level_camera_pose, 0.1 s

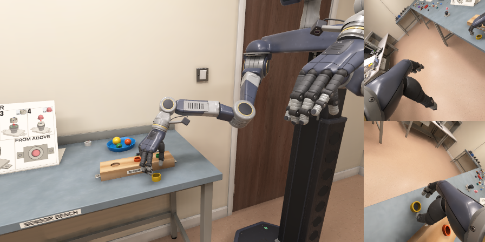R -107 384 683, 0 100 0, -53 0 -85, 53, tips 15 13 124, 24 80 125, 6 81 125, -10 40 66, -21 39 59. L 261 105 395, 0 100 0, 93 0 36, 96, tips 15 12 123, 21 -106 124, 4 -106 125, -13 -107 122, -28 -104 102. Base. Camera 439, -1 29 96, 100 2 0
R473596421500600500447500415053t500500500i500500500m500500500r500500500l500500500 L565526349500600500593500536096t500500500i500500500m500500500r500500500l500500500 B500500500

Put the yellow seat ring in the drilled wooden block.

R473597421499600500447500415053l499500500
